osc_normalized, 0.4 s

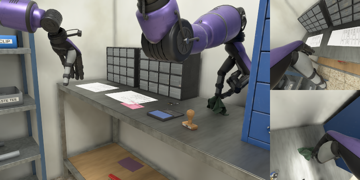R 646 -804 983, 4 47 -88, -9 -88 -47, 0, tips 26 71 216, 29 95 218, 12 78 110, -18 75 98, -39 73 89. L 764 -25 1008, 0 0 -100, -100 0 0, 168, tips 26 19 216, 37 -182 218, 7 -183 219, -22 -184 213, -49 -181 180. Camera -349 -502 1207, 97 11 -22, 11 -99 1

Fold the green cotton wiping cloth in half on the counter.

[0.099, 0.019, 0.028, -0.010, -0.001, -0.049, 0.99, 0.000, 0.000, 0.000, 0.000, 0.000, 0.000, 0.000, 0.000, 0.000, 0.000, 0.000, 0.000, 0.000, 0.000, 0.000, 0.000, 0.000, 0.000, 0.000, 0.000, 0.000, -1.00, 0.000, 0.000, 0.000, 0.000, 0.000, 0.000, 0.000, 0.000, 0.000, 0.000, 0.000, 0.000, 0.000, 0.000, 0.000]
